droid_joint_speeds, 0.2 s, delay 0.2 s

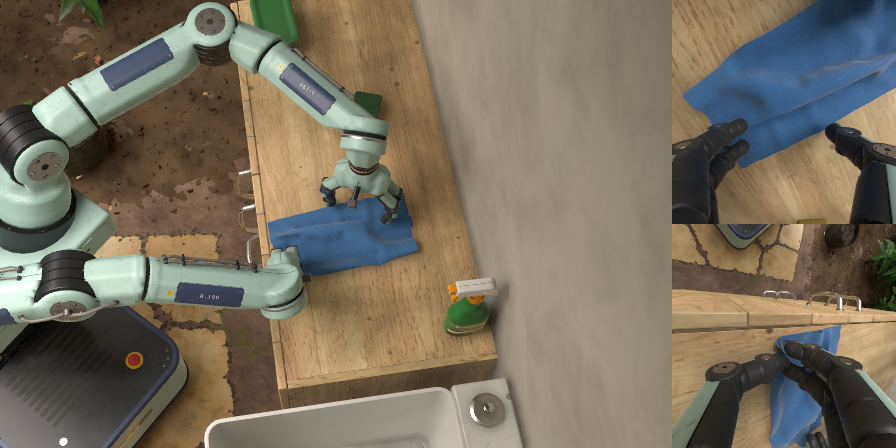R joints -48 93 -25 35 -113 -80 95, 521 403 848, -28 41 -87, -64 59 49, 0, tips 0 -6 173, 15 9 176, -15 8 176. L joints 74 63 76 82 -112 98 -2, 552 612 866, 1 0 -100, -92 -39 -1, 101, tips 0 66 177, 15 -57 178, -15 -59 178. Torso joints 532. Camera 1002 -119 2509, -25 36 -90, 81 59 1

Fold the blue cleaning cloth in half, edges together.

[-0.01, -0.01, 0.00, 0.02, 0.00, 0.01, -0.01, 1.00, 0.000, 0.000, 0.000, 0.000, 0.000, 0.000, 0.000, 0.000, 0.000, -0.11, -0.05, -0.11, -0.16, 0.11, -0.07, -0.72, 0.53, 0.000, -0.029, 0.000, 0.000, 0.039, 0.000, 0.000, 0.039, 0.000, 0.000]
